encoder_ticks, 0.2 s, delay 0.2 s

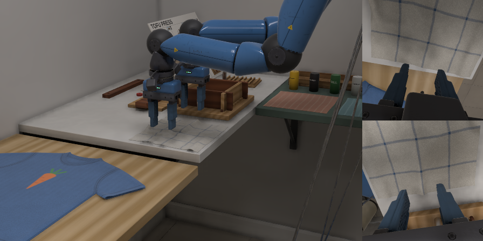R joints -33 27 65 0 -92 122, 517 62 67, 0 0 -100, 100 1 0, 46. L joints 4 14 84 0 -98 -93, 521 244 63, 0 0 -100, -100 -2 0, 46. Torso joints 789. Base. Camera -119 1388 506, 43 -85 -32, -89 -45 -1
1678,2357,2786,2046,1002,3432,46,2091,2203,3007,2050,935,992,46,789,0,0,2048

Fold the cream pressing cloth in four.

1682,2357,2734,2046,1053,3440,46,2080,2204,2965,2045,973,986,46,789,0,0,2048
